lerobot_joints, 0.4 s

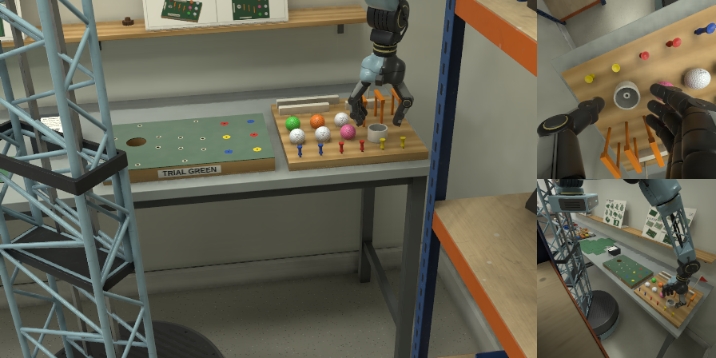R joints 46 84 23 74 -44 32 -109, 683 -381 70, -1 3 -100, -25 97 3, 72, tips 0 -49 176, 30 46 178, 0 46 178, -30 46 178. Torso joints 894. Base. Camera -861 -1033 832, 73 48 -50, 53 -85 -3
{"j1.pos": 46.2, "j2.pos": 83.9, "j3.pos": 22.7, "j4.pos": 73.7, "j5.pos": -43.7, "j6.pos": 32.2, "j7.pos": -108.5, "grip.pos": 47, "thumb_x.pos": 0.0, "thumb_y.pos": -48.8, "thumb_z.pos": 175.7, "index_x.pos": 30.3, "index_y.pos": 46.4, "index_z.pos": 177.7, "middle_x.pos": 0.0, "middle_y.pos": 46.4, "middle_z.pos": 177.7, "ring_x.pos": -30.3, "ring_y.pos": 46.4, "ring_z.pos": 177.7, "t1.pos": 893.7, "forward.pos": 0.0, "left.pos": 0.0, "turn_left.pos": 0.0}

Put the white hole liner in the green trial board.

{"j1.pos": 46.0, "j2.pos": 84.8, "j3.pos": 22.6, "j4.pos": 72.9, "j5.pos": -43.7, "j6.pos": 32.1, "j7.pos": -108.6, "grip.pos": 47, "thumb_x.pos": 0.0, "thumb_y.pos": -49.0, "thumb_z.pos": 175.6, "index_x.pos": 30.3, "index_y.pos": 46.7, "index_z.pos": 177.5, "middle_x.pos": 0.0, "middle_y.pos": 46.8, "middle_z.pos": 177.5, "ring_x.pos": -30.3, "ring_y.pos": 46.8, "ring_z.pos": 177.5, "t1.pos": 893.6, "forward.pos": -0.1, "left.pos": 0.0, "turn_left.pos": 0.0}
